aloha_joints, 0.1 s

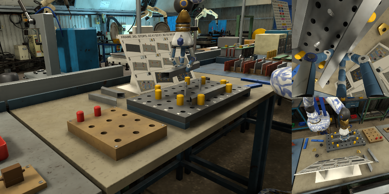R joints -34 42 5 80 -4 59 38, 497 328 128, 0 -1 -100, 100 3 0, 15, tips 0 -26 147, 8 8 142, -3 8 144. Torso joints 594. Base. Camera -87 1107 298, 69 -66 -29, -70 -72 -2
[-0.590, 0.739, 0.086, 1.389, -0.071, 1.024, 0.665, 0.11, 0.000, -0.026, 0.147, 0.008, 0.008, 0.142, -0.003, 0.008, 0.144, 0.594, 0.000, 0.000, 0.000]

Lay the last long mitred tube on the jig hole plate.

[-0.614, 0.789, 0.085, 1.321, -0.064, 1.040, 0.700, 0.00, 0.000, -0.002, 0.135, -0.008, -0.004, 0.130, 0.015, -0.010, 0.127, 0.594, 0.000, 0.000, 0.000]
